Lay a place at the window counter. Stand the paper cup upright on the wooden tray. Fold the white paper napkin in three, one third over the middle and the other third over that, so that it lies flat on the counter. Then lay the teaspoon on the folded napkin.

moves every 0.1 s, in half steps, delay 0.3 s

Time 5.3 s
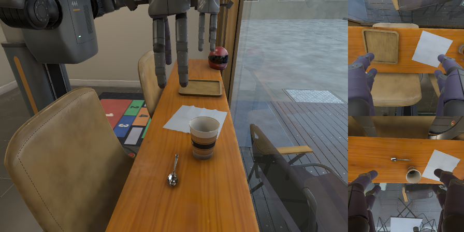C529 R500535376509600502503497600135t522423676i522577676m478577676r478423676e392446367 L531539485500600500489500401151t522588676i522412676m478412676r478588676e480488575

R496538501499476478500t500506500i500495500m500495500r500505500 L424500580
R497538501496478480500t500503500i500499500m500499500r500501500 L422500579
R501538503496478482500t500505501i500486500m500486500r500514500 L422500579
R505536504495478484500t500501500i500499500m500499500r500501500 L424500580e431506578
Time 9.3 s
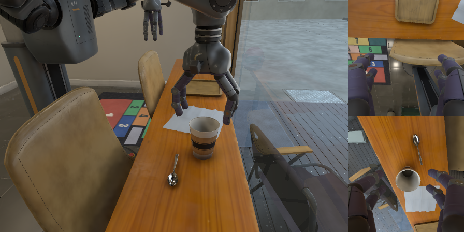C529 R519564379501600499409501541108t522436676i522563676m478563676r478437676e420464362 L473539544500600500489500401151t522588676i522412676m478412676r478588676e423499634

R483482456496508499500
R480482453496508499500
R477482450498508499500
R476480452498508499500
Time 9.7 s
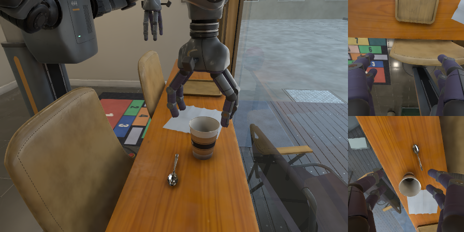C529 R516560370502600497411503545108t522436676i522563676m478563676r478437676e414464360 L473539544500600500489500401151t522588676i522412676m478412676r478588676e423499634

R474482451498510499500
R471484450498510499500e463502490
R468486451498510499500e461502491
R467488453498510499500
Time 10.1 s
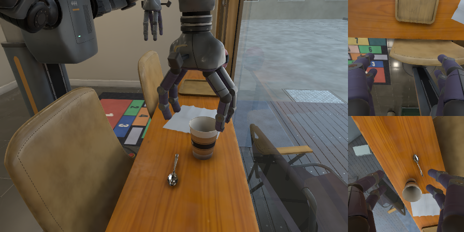C529 R511556359503600495414505550108t522436676i522563676m478563676r478437676e407464357 L473539544500600500489500401151t522588676i522412676m478412676r478588676e423499634

R467492453500510500500
R467494455500508500500
R466496459503508499500
R464500464503508499500
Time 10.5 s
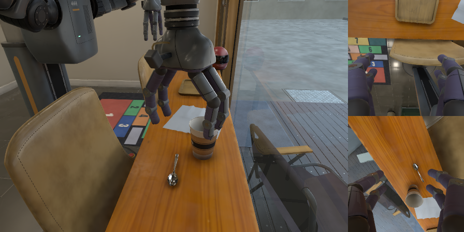C529 R504554348504600494418507557108t522436676i522563676m478563676r478437676e399466355 L473539544500600500489500401151t522588676i522412676m478412676r478588676e423499634

R467504468502508501500e464526488
R468506470502508501500e472528488
R470510475504508501500e474530489
R473512480506506502500e474534489
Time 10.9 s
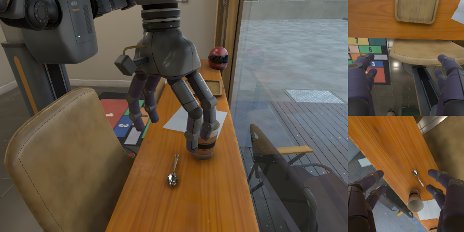C529 R497553340505600496422506562108t522436676i522563676m478563676r478437676e390471351 L473539544500600500489500401151t522588676i522412676m478412676r478588676e423499634

R475516487506504502500e480536489
R480518491504504501500e482538490
R484520497506502502500e486540491
R487520502506502502500e488540492
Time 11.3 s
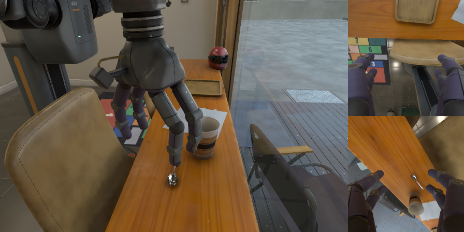C529 R491555335505600500425504566108t522436676i522563676m478563676r478437676e383478349 L473539544500600500489500401151t522588676i522412676m478412676r478588676e423499634

R492522506506500502500e490542492
R496520511506498500500e498540493
R501522515506498502500e500546494
R504520518506498502500e508542494
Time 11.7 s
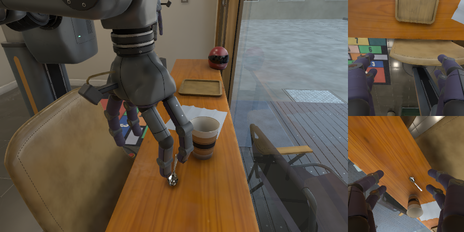C529 R487560334504600504426501568108t522436676i522563676m478563676r478437676e380486347 L473539544500600500489500401151t522588676i522412676m478412676r478588676e423499634

R509520522504496501500e510542495
R512516527504494501500e512540496
R515514530504494501500
R519512532504494501500
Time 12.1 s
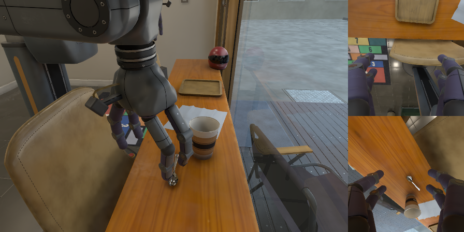C529 R488565338503600508425497566108t522436676i522563676m478563676r478437676e380495345 L473539544500600500489500401151t522588676i522412676m478412676r478588676e423499634

R521510531502492501500
R523506533502492501500e525526500 Le498500499
R524504536500492500500e528520499
R526500534500490500500e527518501
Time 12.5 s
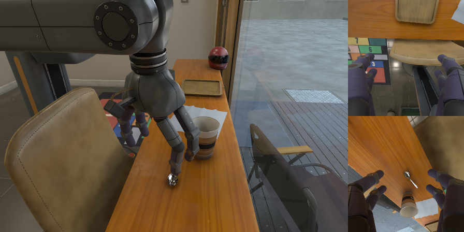C529 R491567345502599511422495562108t522436676i522563676m478563676r478437676e384504345 L473539544500600500489500401151t522588676i522412676m478412676r478588676e423499634

R526500536500490500500e531520502
R526496534498490499500e533514503
R524496534497490501500e528512503
R525490532497492501500e532512505
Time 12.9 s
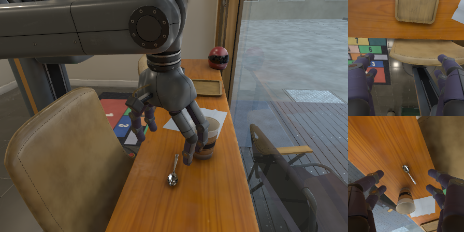C529 R497568352501599512418494556108t522436676i522563676m478563676r478437676e389509345 L473539544500600500489500401151t522588676i522412676m478412676r478588676e423500634

R525490532496492501500e532508505
R523490531496492499500e526506505
R522488529496492499500e526502505
R521488526496492501500e526500505
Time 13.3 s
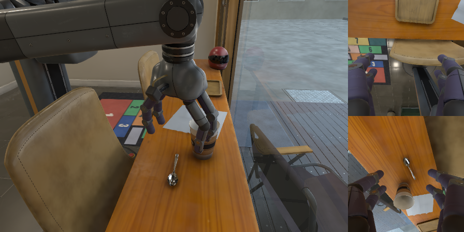C529 R502567360500600510414495551108t522436676i522563676m478563676r478437676e396512346 L473539544500600500489500401151t522588676i522412676m478412676r478588676e423500634

R519486524496492501500e528500505
R518486523496492499500e520500505
R516488520496494499500e518498504
R515488518496494499500e518498504
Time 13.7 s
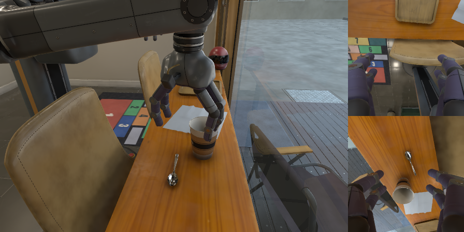C529 R507564365499600506411496545108t522436676i522563676m478563676r478437676e403513347 L473539544500600500489500401151t522588676i522412676m478412676r478588676e423500634

R513488517496496501500e520496505
R512490515496496501500
R511490512496496499500
R507492511
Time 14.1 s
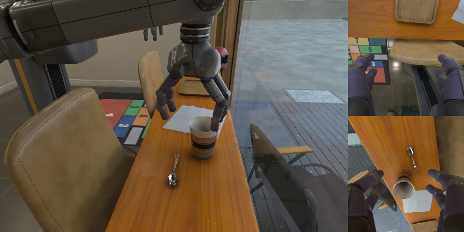C529 R511562370500600503409498541108t522436676i522563676m478563676r478437676e407513348 L473539544500600500489500401151t522588676i522412676m478412676r478588676e423500634

R506494508498498499500
R505496504498498499500
R503496503498498499500
hold
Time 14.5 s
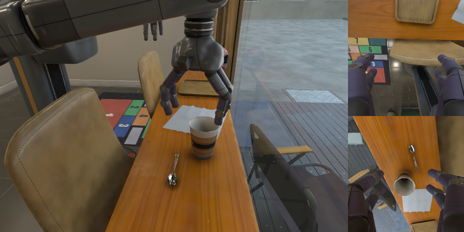C529 R513560372500600501408499539108t522436676i522563676m478563676r478437676e410512349 L473539544500600500489500401151t522588676i522412676m478412676r478588676e423500634

hold
hold
R508508513
R518516529
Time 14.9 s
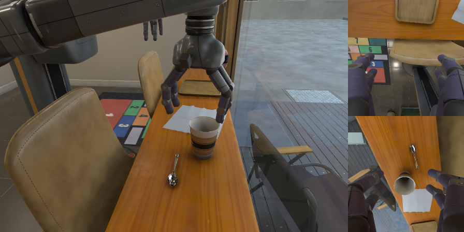C529 R513559373500600500408500538108t522436676i522563676m478563676r478437676e411512349 L473539544500600500489500401151t522588676i522412676m478412676r478588676e423500634

R524522542e528502510
R529526546e533508514
R527534545e533516515
R522540539e527516513
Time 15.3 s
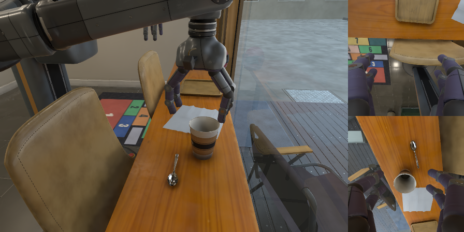C529 R516562377500600500408500538108t522436676i522563676m478563676r478437676e414513350 L473539544500600500489500401151t522588676i522412676m478412676r478588676e423500634

R514526522
hold
hold
R498500499
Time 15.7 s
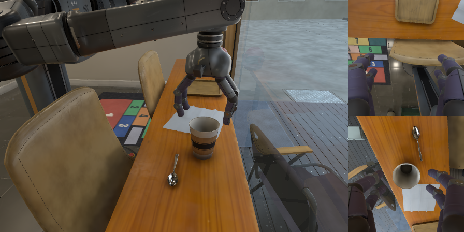C529 R521569386500600500407500538108t522436676i522563676m478563676r478437676e421516353 L473539544500600500489500401151t522588676i522412676m478412676r478588676e423500634

R500506500t500506500i500497500m500497500r500503500
R501528503t500507500i500496500m500496500r500504500
R501552504
R501558503t500502500i500496500m500496500r500504500
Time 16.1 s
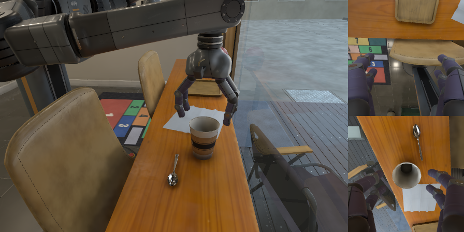C529 R521569386500600500408500538108t522436676i522563676m478563676r478437676e421516353 L473539544500600500489500401151t522588676i522412676m478412676r478588676e423500634

R502552501i500496500m500496500r500504500
R500538500i500496500m500496500r500504500
R497528501t500501500i500496500m500496500r500504500
R500514500t500503500i500496500m500496500r500504500
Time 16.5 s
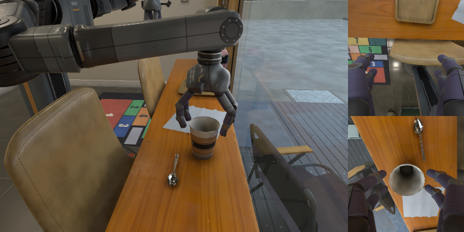C529 R522580386500600500408500538097t522443676i522559676m478559676r478441676e421518354 L473539544500600500489500401151t522588676i522412676m478412676r478588676e423500634

R500504500i500496500m500496500r500504500
Rt500503500i500495500m500495500r500505500
Rt500503500i500495500m500495500r500505500
Rt500503500i500495500m500495500r500505500
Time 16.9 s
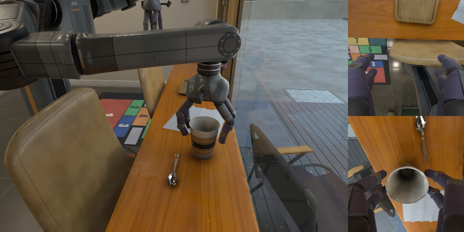C529 R522585387500600500408500538091t522444676i522554676m478554676r478446676e421520354 L473539544500600500489500401151t522588676i522412676m478412676r478588676e423500634

Rt500504500i500495500m500495500r500505500
Rt500504500i500495500m500495500r500505500
Rt500504500i500495500m500495500r500505500
Rt500505500i500495500m500495500r500505500
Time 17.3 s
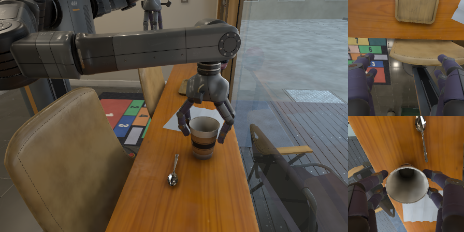C529 R521585387500600500408500538082t522448676i522549676m478549676r478451676e420520354 L473539544500600500489500401151t522588676i522412676m478412676r478588676e423500634

Rt500505500i500495500m500495500r500505500
Rt500505500i500495500m500495500r500501500
Rt500505500i500500499m500499500
Rt500501499i500499499m500499499r500502499
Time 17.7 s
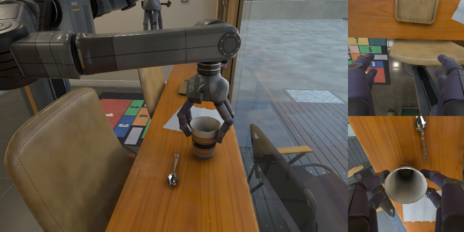C529 R521585387500600500408500538072t522453676i522544676m478544676r478456676e420520354 L473539544500600500489500401151t522588676i522412676m478412676r478588676e423500634

Rt500503499i500494499m500495499r500507499
Rm500493499
Rr500505500
Rm500495500
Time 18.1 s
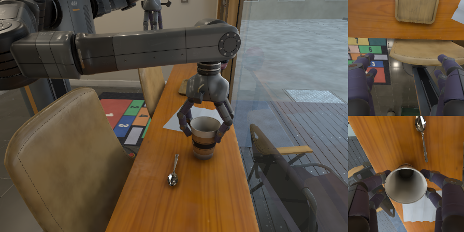C529 R521585387500600500408500538068t522456676i522543676m478543676r478456676e420520354 L473539544500600500489500401151t522588676i522412676m478412676r478588676e423500634

Rt500504499i500494499m500494499r500507499
R499492502
R499476502t500504500
R502458507
R502442520
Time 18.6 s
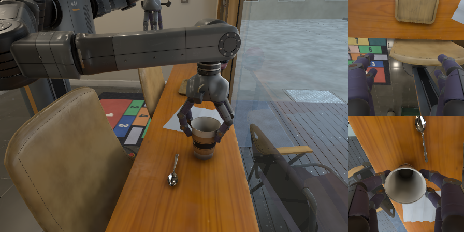C529 R521585387500600500408500538066t522457676i522541676m478541676r478457676e420520354 L473539544500600500489500401151t522588676i522412676m478412676r478588676e423500634

R503440546
R506454574
R508474594
R509490603
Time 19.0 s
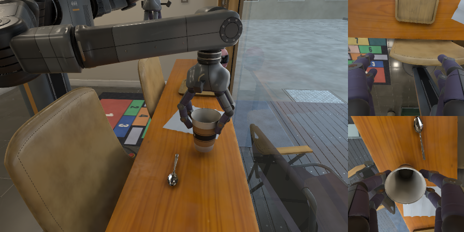C529 R522577389500600500408500538064t522458676i522541675m478540676r478458676e421518354 L473539544500600500489500401151t522588676i522412676m478412676r478588676e423500634

R510498607
R508500606
R509500604e552504539
R509500604
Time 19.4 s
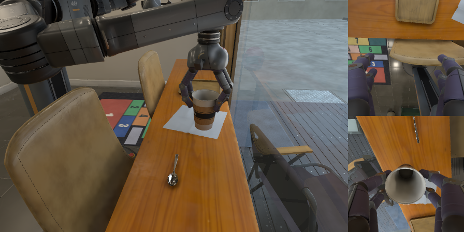C529 R523570407500600500408500538064t522458676i522541675m478540676r478458676e430519359 L473539544500600500489500401151t522588676i522412676m478412676r478588676e423500634

R510498607
R510500607
R509500604
R509500604
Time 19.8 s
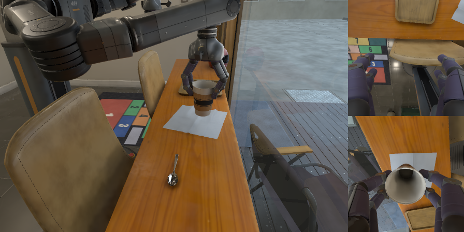C529 R525570431500600500408500538063t522458676i522540675m478540676r478459676e442521367 L473539544500600500489500401151t522588676i522412676m478412676r478588676e423500634

R509498604
R509500604
R509500604
R508500606
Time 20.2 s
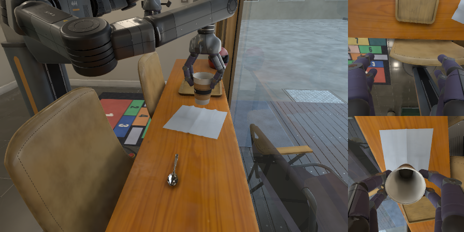C529 R527570454500600499408500538063t522458676i522540675m478539675r478459676e453522380 L473539544500600500489500401151t522588676i522412676m478412676r478588676e423500634

R508498606
R509500604
R509500604
R509500604i500496500
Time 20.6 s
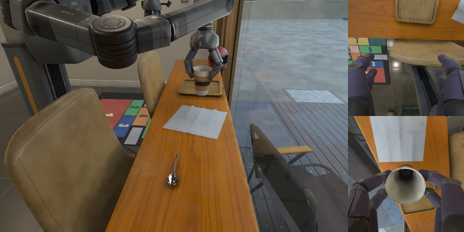C529 R529570477500600499408500538063t522458676i522540675m478539675r478459676e463522396 L473539544500600500489500401151t522588676i522412676m478412676r478588676e423500634

R509500604
R509502604
R508510596
R505522578
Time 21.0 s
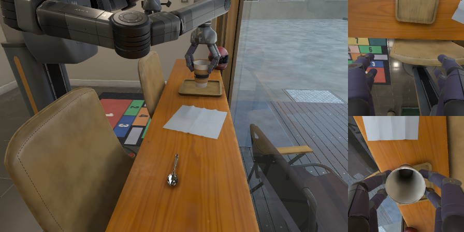C529 R531570500499600499408500538062t522458676i522540675m478539675r478459676e470520415 L473539544500600500489500401151t522588676i522412676m478412676r478588676e423500634

R505530553
R504530527
R501524509503500499500
hold
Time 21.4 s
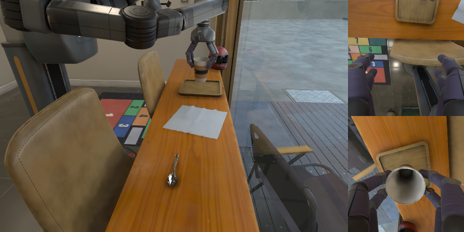C529 R532572521499600499408500538062t522458676i522540676m478539675r478459676e472518435 L473539544500600500489500401151t522588676i522412676m478412676r478588676e423500634

hold
R500500500
hold
R500504500
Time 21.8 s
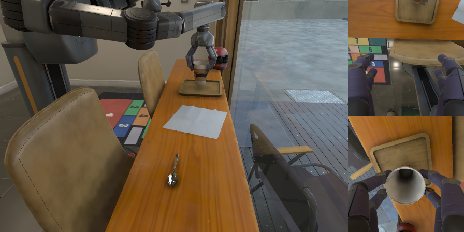C529 R533577525500600500408500538062t522459676i522540676m478539675r478459676e472520438 L473539544500600500489500401151t522588676i522412676m478412676r478588676e423500634

R500514500
R501522498
R498526499
R498522499
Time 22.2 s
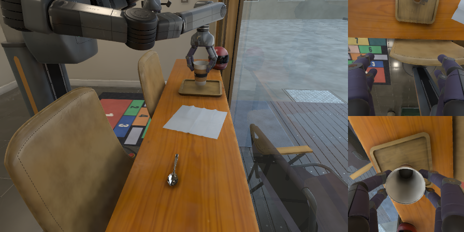C529 R533578525500600500408500538062t522459676i522540676m478539675r478459676e472520438 L473539544500600500489500401151t522588676i522412676m478412676r478588676e423500634

R500516500
R501508498
hold
hold
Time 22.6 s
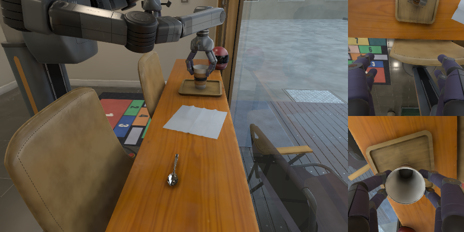C529 R533583525500600500408500538062t522459676i522540676m478539675r478459676e471522438 L473539544500600500489500401151t522588676i522412676m478412676r478588676e423500634

hold
Rt500501500i500498500m500498500r500503500
Rt500492502i500509503m500509503r500492503
Rt500473504i500525504m500525504r500476504
Rt500459501i500542501m500542501r500459501
Rt500466498i500534498
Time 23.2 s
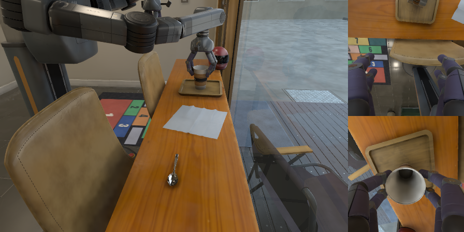C529 R533584525500600500408500538062t522459676i522540676m478539676r478459676e471523438 L473539544500600500489500401151t522588676i522412676m478412676r478588676e423500634

Ri500522496m500522497r500478497
Rt500492498i500511497m500512497r500489497
Rt500496499
Rt500497499m500504499
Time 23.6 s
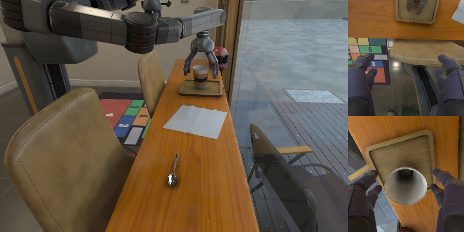C529 R533584525500600500408500538142t522418678i522579678m478579678r478420678e471523438 L473539544500600500489500401151t522588676i522412676m478412676r478588676e423500634

Rt500497500
Rt500501500i500499500m500499500r500501500 Lt500499500i500501500m500501500r500499500
R500486500t500514500i500491500m500491500r500509500 Lt500491500i500509500m500509500r500491500
R500466500t500513500i500488500m500488500r500512500 Lt500488500i500512500m500512500r500488500
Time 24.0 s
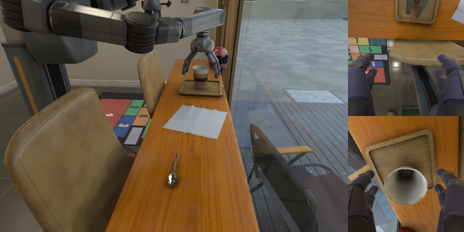C529 R533584525500600500408500538152t522412676i522587676m478588676r478413676e471523438 L473539544500600500489500401151t522588676i522412676m478412676r478588676e423500634

R500444500t500510500i500489500m500489500r500511500 Lt500489500i500511500m500511500r500489500
R500426500t500506500i500489500m500489500r500511500 Lt500492500i500511500m500511500r500489500
R493424485t500505500i500489500m500489500r500511500 Lt500495500i500511500m500511500r500489500
R483432464t500505500i500489500m500489500r500511500 Lt500495500i500511500m500511500r500489500
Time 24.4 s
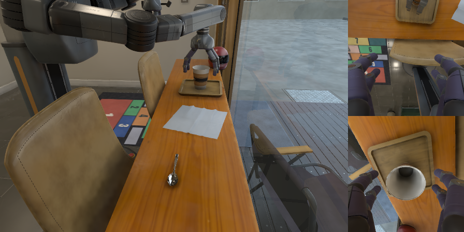C529 R533579525500600500408500538134t522424676i522577676m478577676r478423676e471521438 L473539544500600500489500401136t522577676i522423676m478423676r478577676e423500634

R474456440t500506500i500489500m500489500r500511500e500500437 Lt500494500i500511500m500511500r500489500
R466484425t500507500i500489500m500489500r500511500e494516420 Lt500493500i500511500m500511500r500489500
R461504417t500508500i500489500m500489500r500512500e486528411 L505500487500494500500t500492500i500511500m500511500r500489500
R461510415t500508500i500489500m500489500r500512500e482524411 L513500468500482500500t500492500i500511500m500511500r500489500e539484486
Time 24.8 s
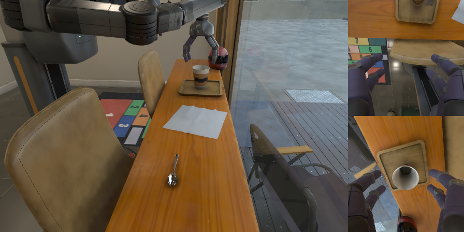C529 R530564520501600500408500538115t522430677i522564676m478565676r478436676e473515434 L473539544500600500489500401115t522570676i522435676m478435676r478565676e423500634

R463516416t500509499i500488497m500489498r500512497 L521502446500476500500t500491500i500512499m500512499r500488499
R463520416t500509499i500488492m500488493r500512491 L528502429500474500500t500491500i500512493m500512493r500488493
R463526418t500509500i500488486m500488487r500512485 L532504420500474500500t500491500i500512487m500512487r500488487
R462528419t500509500i500488483m500487482r500512483 L533502414500474500500t500491500i500512482m500513482r500487482
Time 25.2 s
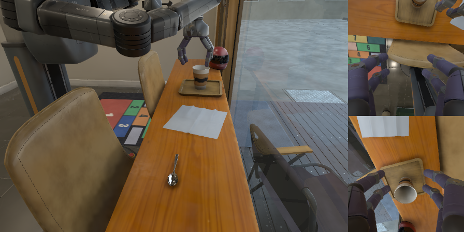C529 R522564502501600501408501538092t522440677i522551676m478552676r478450676e470520414 L475539539500600500498500400092t522560676i522448676m478448676r478552676e427499632

R463532422t500512492i500489487m500489486r500511488 L533502414500474500500t500489492i500511486m500511486r500489486e587476437
R463534422t500512487i500490493m500490492r500510494 L534504412501474498500t500488487i500510492m500510492r500490492e580474434
R463536424t500512483i500491498m500490498r500509498 L534502412499474497500t500488483i500510498m500509498r500491498e572480432
R464536424t500511487i500489500m500488500r500511500 L533502414499476497500t500488487i500512500m500511500r500489500e564480429
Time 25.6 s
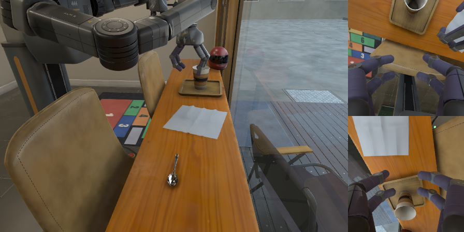C529 R514569484501600501408501538063t522452676i522534660m478534660r478467659e463524396 L482540522499600500518500402064t522548676i522465661m478466661r478534661e446494622

R464536424t500509492i500495500m500495500r500505500 L533502414498476499500t500491492i500505500m500505500r500495500
R464536424t500507497i500495500m500495500r500505500 L533502414498474499500t500493497i500505500m500505500r500495500
R464536424t500507499i500497500 L533504414499474497500t500495499m500503500r500497500
R465534423t500506500 L535506415499474497500t500495500
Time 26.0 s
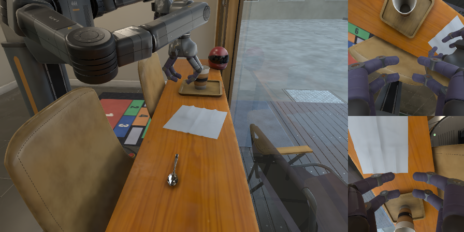C529 R507577467501600500408500538035t522468658i522522656m478522656r478478656e452527380 L489541503500600501536501407035t522532658i522478656m478477656r478523656e463489606

R464536424t500505500 L533516416498474499500t500493500
R466538425t500505500 L531532422498474499500t500494500
R469538435t500501499i500498499m500498499r500502499 L526552435499476497500t500499499i500501499m500501499r500499499
R476536447t500503498i500494497m500493497r500506497 L521570452499476497500t500498499i500505498m500505498r500495498
